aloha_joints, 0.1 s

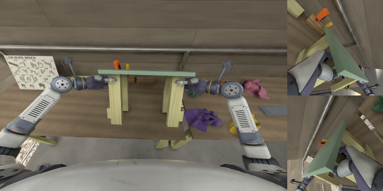R joints 8 40 3 120 85 -64 88, 496 -176 343, 5 100 -1, 79 -5 -61, 30, tips 16 33 123, 26 77 126, 4 78 125, -12 86 122, -28 88 109. L joints 19 56 -19 116 98 -47 84, 511 153 344, -3 -100 -1, -79 1 61, 31, tips 16 -33 124, 22 -79 128, 3 -80 126, -13 -85 122, -27 -88 109. Torso joints 755. Base. Head 0 52. Camera 129 0 699, 61 0 -79, 0 -100 0
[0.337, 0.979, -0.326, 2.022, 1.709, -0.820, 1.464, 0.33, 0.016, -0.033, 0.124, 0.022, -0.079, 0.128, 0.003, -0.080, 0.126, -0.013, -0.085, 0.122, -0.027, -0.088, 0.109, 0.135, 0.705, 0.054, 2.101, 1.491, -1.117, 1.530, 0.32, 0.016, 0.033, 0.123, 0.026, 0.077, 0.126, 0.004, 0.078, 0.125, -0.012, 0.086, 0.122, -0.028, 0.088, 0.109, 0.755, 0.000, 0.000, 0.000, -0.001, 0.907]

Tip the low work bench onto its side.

[0.393, 0.996, -0.357, 2.032, 1.730, -0.888, 1.594, 0.16, 0.024, -0.072, 0.103, 0.021, -0.059, 0.125, 0.004, -0.055, 0.118, -0.013, -0.085, 0.122, -0.027, -0.088, 0.109, 0.191, 0.738, 0.023, 2.097, 1.529, -1.181, 1.653, 0.00, 0.024, 0.072, 0.102, 0.023, 0.053, 0.120, 0.005, 0.054, 0.117, -0.013, 0.085, 0.122, -0.028, 0.088, 0.109, 0.755, 0.000, 0.000, 0.000, -0.003, 0.907]
